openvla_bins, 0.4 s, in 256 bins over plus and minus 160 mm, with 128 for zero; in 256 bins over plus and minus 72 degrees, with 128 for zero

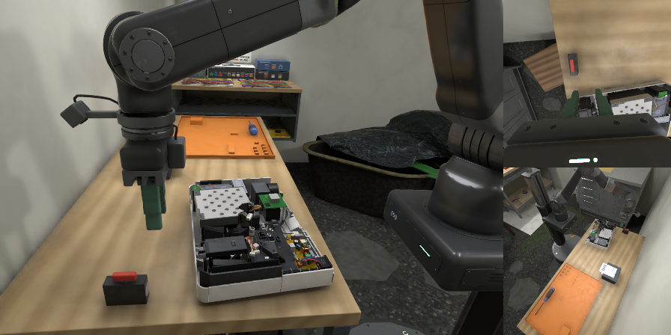R -138 66 441, -5 91 41, -13 -41 90, 31. Camera 379, 5 -91 -41

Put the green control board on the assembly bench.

179 114 171 128 125 127 78
